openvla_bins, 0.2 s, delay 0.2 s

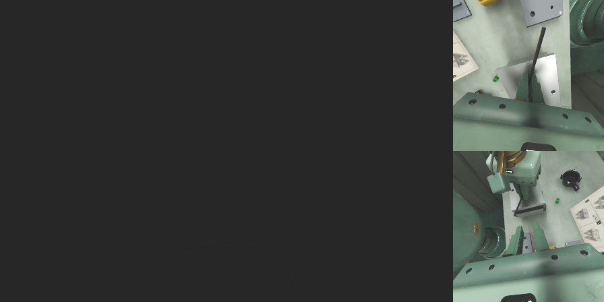R 39 -95 393, -16 50 85, 95 -15 27, 22. L -5 -54 555, 7 96 28, -98 1 20, 4. Base. Camera 287, -7 -96 -27

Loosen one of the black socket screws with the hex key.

128 128 128 128 128 128 50 128 129 128 128 128 128 0 128 128 128
